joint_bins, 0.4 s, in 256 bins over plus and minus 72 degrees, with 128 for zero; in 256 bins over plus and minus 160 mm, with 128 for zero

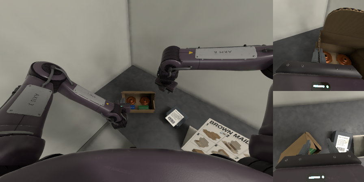R joints 110 35 -112 112 -81 -10 22, 495 -181 242, 30 -20 -93, -60 -80 -2, 56. L joints 88 20 -138 115 -30 -88 -12, 485 100 129, 92 4 -39, 6 -100 6, 2. Torso joints 853. Base. Head 0 53. Camera 131 0 706, 60 0 -80, 0 -100 0

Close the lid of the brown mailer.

145 113 117 110 141 168 167 130 128 128 128 128 128 128 128 0 128 128 128 128 128 128
